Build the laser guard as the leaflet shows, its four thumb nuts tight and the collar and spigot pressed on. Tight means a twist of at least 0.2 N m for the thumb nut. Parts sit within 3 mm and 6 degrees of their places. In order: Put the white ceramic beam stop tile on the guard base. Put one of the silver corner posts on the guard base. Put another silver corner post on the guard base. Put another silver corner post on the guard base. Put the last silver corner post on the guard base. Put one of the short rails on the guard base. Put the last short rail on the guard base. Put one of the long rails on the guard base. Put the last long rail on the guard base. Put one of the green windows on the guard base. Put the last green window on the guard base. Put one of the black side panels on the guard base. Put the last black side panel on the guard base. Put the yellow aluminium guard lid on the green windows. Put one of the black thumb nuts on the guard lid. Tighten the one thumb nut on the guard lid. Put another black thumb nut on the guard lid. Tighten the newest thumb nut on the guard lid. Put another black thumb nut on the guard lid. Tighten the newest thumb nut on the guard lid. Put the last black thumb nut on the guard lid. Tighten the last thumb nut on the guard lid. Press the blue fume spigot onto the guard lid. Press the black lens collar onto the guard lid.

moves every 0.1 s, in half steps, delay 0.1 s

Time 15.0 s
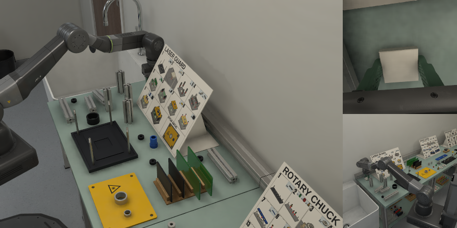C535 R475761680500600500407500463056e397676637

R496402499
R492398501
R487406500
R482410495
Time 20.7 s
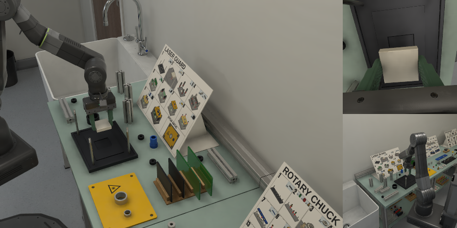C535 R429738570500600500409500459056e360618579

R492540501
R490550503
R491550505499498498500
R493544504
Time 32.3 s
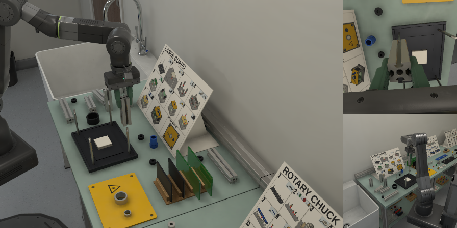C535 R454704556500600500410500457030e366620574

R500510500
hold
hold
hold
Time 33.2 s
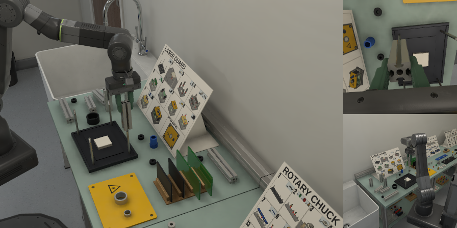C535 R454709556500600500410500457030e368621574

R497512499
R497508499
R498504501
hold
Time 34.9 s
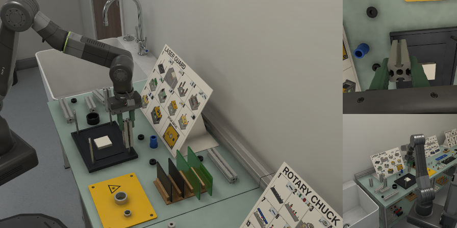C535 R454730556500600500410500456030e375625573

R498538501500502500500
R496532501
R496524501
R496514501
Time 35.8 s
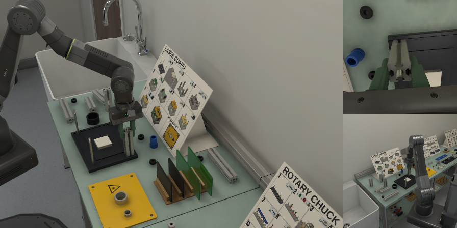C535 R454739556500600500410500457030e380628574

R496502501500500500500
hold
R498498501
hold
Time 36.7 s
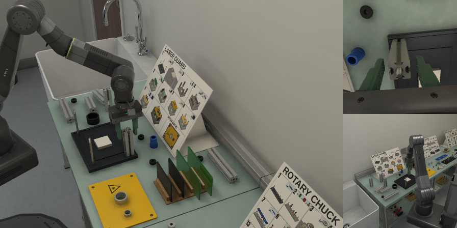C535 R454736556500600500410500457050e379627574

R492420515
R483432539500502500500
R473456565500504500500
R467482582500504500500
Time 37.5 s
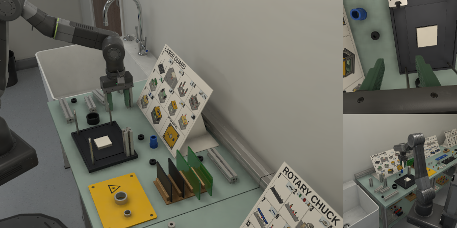C535 R445721581500600499408500461050e363619582

R468506590502504499500
R468506590500504500500
R466504591500506500500
R466504589
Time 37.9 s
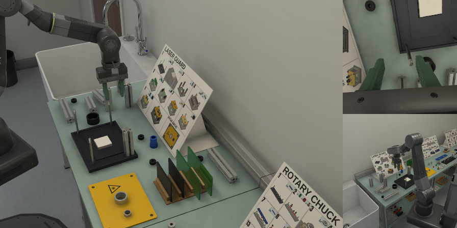C535 R438723601500600499407500464050e359618588

R465506587502504499500
R464508585502504499500
R464508585502504499500
R466506578501504502500
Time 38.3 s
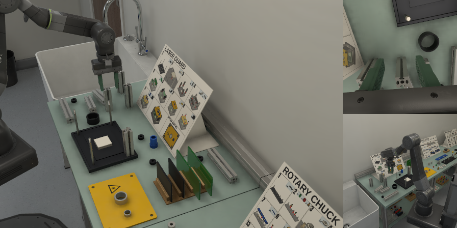C535 R432724618500600500406500467050e356618594

R470502569501504502500
R479500553
R486498536502502499500
R493498517
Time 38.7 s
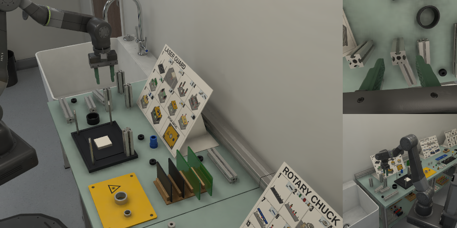C535 R425725634500600500405500469050e354619600

hold
hold
hold
hold
hold
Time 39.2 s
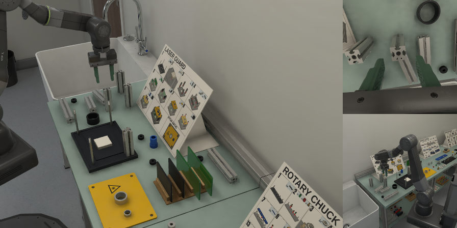C535 R425725635500600500405500470050e354619600

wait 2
R500512500500498500496
R501528502500496500500
R501546502500494500500
R501556504500494500506
R501556502500496500514
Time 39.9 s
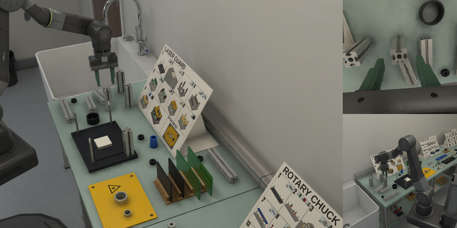C535 R425731635500600500406500467046e356620602

R498548501
R497534499
R497522499500500500497
R497510499
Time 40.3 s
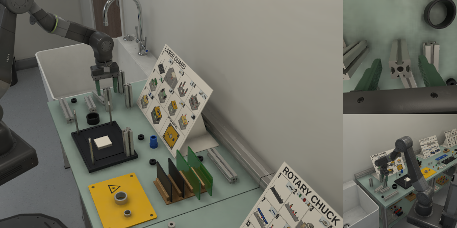C535 R426742636499600500406499465060e361623606

hold
hold
hold
hold
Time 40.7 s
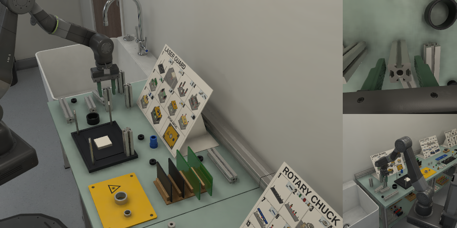C535 R426743636499600500406499465046e362624607

hold
R497498499501500497460
R497498499501500497460
R497498499500500500460
R500498500500500500464
hold
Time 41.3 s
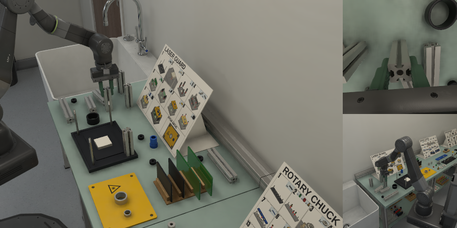C535 R425743636500600500406500465030e362624607

R497498499
hold
hold
hold
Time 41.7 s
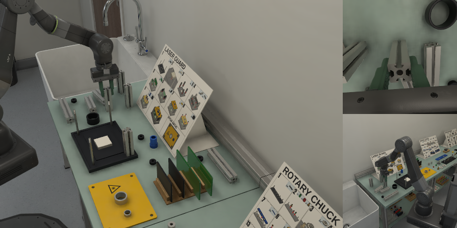C535 R426743636500600500406500465030e362624607

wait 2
R497476499
R497450499
R499428496
R500414494
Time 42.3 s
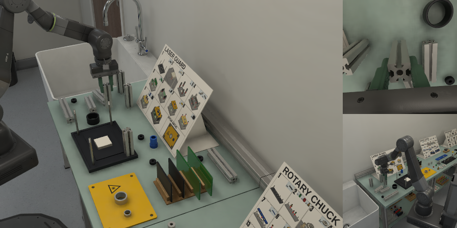C535 R425736636500600500406500465030e359622605

R503404497
R504400499
R499400498
R496404489
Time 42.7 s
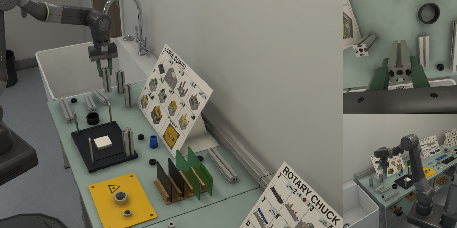C535 R426716635500600500406500465030e352618599

R495428459500498500500
R496458428
R495478411500498500500
R491488408498498501500
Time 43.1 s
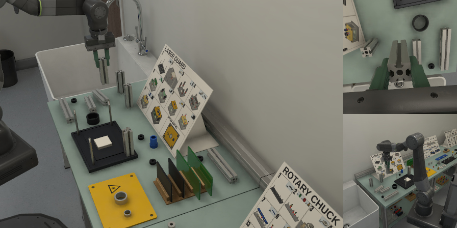C535 R426703625500600501407501464030e345614592

R493498406498496501500
R496504403
R497506400500498500500
R496504403500498500500
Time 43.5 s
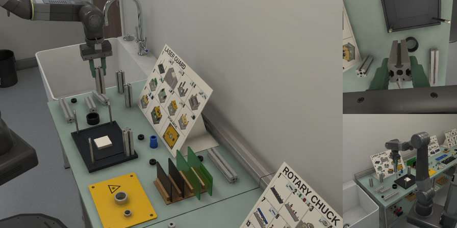C535 R425702606500600500407500463030e341612584

R495500405
R493498408497498499500
R491500406497496499500
R488502405
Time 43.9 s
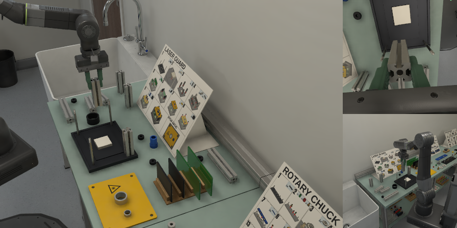C535 R424703586500600501408500461030e338612579

R488502405500498500500
R490500404500498500500
R495498405498496501500
R497498406
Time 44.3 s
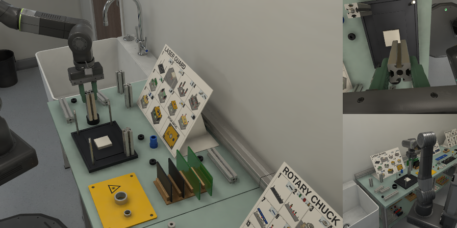C535 R422704562500600501409500459030e337611575

R497500411
R495502420500498500500
R496502440
R499500463
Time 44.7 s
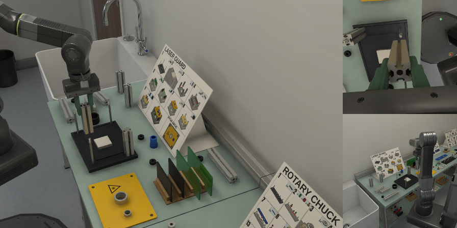C535 R422704544500600501410500457030e340612572

R499498484
R499498496
R498498501
hold
hold
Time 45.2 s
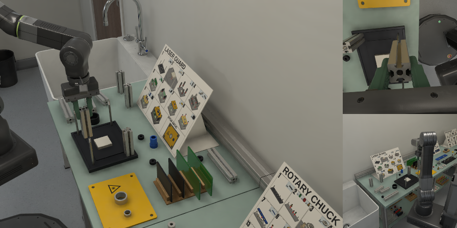C535 R422704540500600501410500457030e341612570

hold
R499498504
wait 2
R497498503
hold
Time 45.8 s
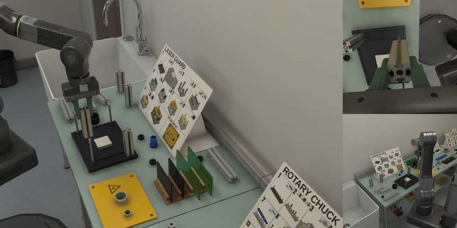C535 R422704540500600501410500457030e341612570

hold
R501504502
R503510503497498499500
R504512505
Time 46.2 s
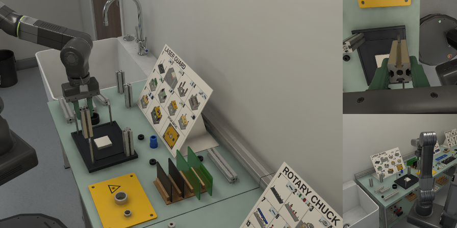C535 R422705541500600500410500457030e341612570

R504510505
hold
R499500503
hold
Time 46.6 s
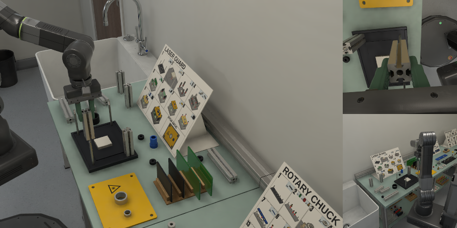C535 R423707541500600500410500457030e343612570

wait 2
R498500501
R496500501502502499500
R496500501
hold
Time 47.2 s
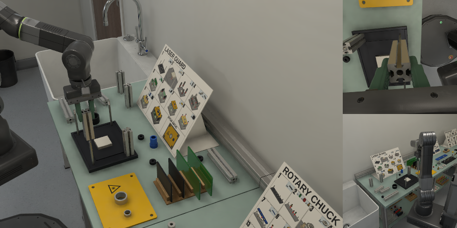C535 R423708541500600500410500457030e343612570

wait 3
R498498501498500501500
hold
hold
R498502501
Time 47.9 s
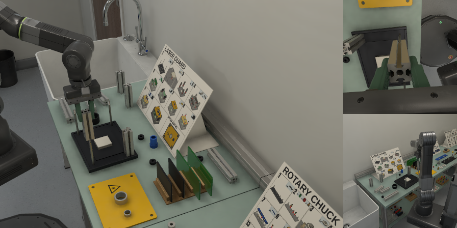C535 R423708541500600500410500457030e343612570

R499508503
R499510503
R496510501
R496510501
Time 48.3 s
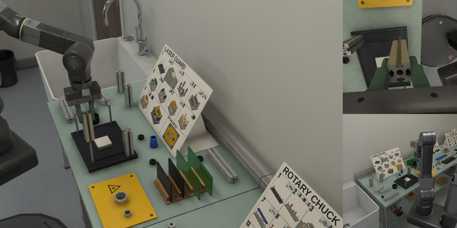C535 R423710541500600500410500457030e344613570

R498510501
R498506501
hold
hold
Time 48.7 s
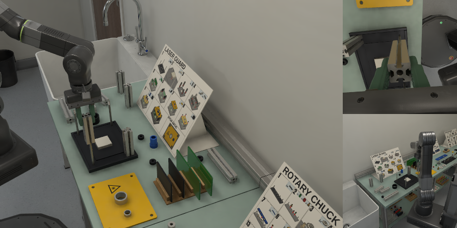C535 R423712541500600500410500457030e345613570

hold
R499508503
R499520503
R499532503
R499538503
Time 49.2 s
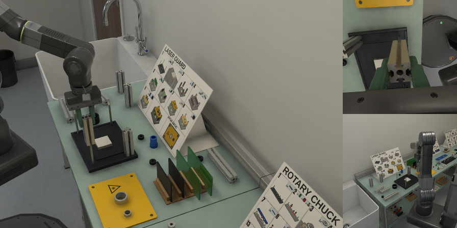C535 R423714541500600500410500457030e346613570

R497542503
R494542502
R496540501
R498540501
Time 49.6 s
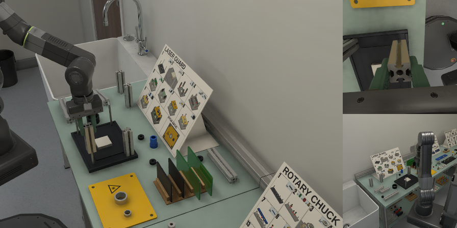C535 R423724541500600499410500457030e350614569

R498542501
R498542501
R496538501
R494532502
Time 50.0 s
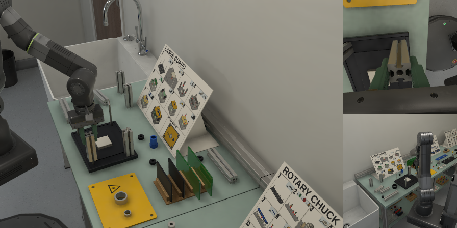C535 R422732541500600500410500457030e356616568

R494524502
R495516504
R495508504
hold
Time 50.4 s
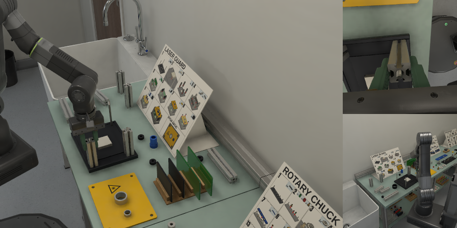C535 R422739541500600500410500457030e359618568

hold
R495500504500500500520
hold
hold
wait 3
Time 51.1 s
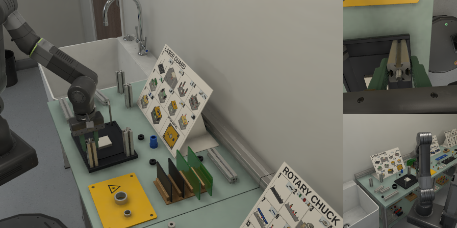C535 R422739541500600500410500457045e359618568

hold
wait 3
R499500498
hold
hold
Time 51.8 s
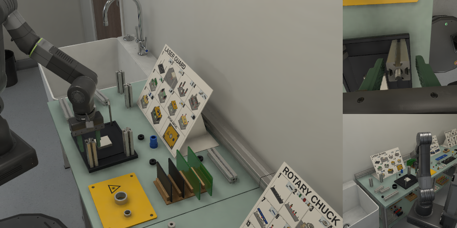C535 R422739541500600500410500457050e360618568

hold
R499474503
R499448503
R498426507
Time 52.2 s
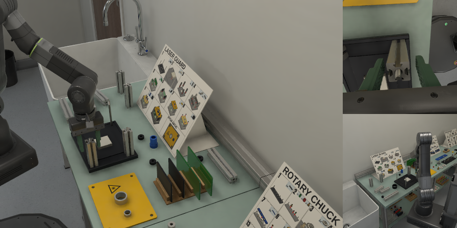C535 R422738541500600500410500457050e358617568

R501418516
R509432541
R516458568
R521484586
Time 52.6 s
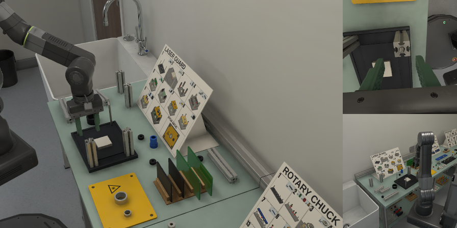C535 R423722545501600500410501457050e349614571

R521498592501502502500
R519504591
R517506591502502499500
R519504593
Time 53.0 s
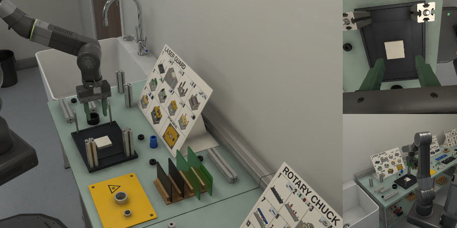C535 R428720564499600499409499458050e349614576

R522502596
R526504593502502499500
R524506589
R522506589
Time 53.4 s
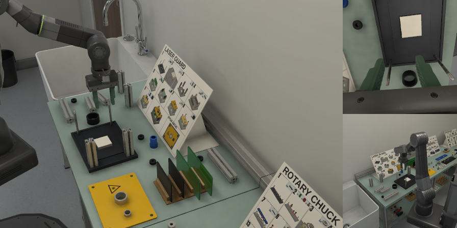C535 R433721584500600500409500459050e353616582

R521504590500502500500
R518504589
R514504588
R514502590
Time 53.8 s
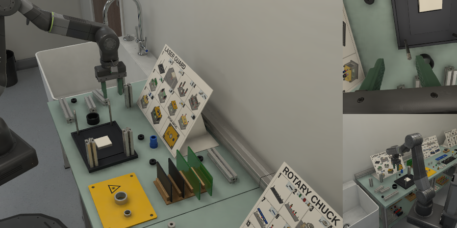C535 R438723604500600499408499460050e359618590

R515502594502502499500
R520504594
R522504589
R523502583
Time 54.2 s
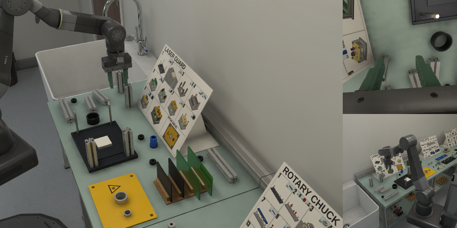C535 R442724624500600500408500461050e364622599

R519500574502502499500
R513500555
R505502536
R501500516
